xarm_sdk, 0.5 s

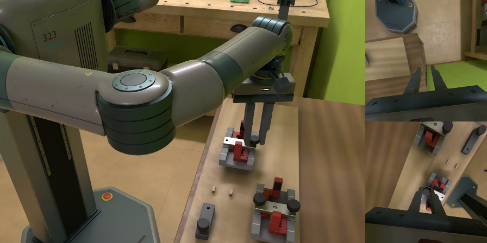R 575 116 83, 0 0 -100, -83 -56 0, 24. L 491 501 186, 0 0 -100, -29 96 0, 33. Base. Camera 767 -527 608, -42 69 -59, 85 52 -1
right.set_servo_cartesian([575.3, 116.0, 83.4, 180.0, 0.0, -56.3])
right.set_gripper_position(160)
left.set_servo_cartesian([490.6, 500.6, 186.2, -179.8, -0.3, -163.0])
left.set_gripper_position(217)
base.move(0.0, 0.0, 0.0)

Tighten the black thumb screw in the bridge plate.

right.set_servo_cartesian([574.7, 116.3, 83.5, 180.0, -0.1, -127.3])
right.set_gripper_position(147)
left.set_servo_cartesian([490.6, 501.0, 186.5, -179.8, -0.3, -163.0])
base.move(0.0, 0.2, 0.0)
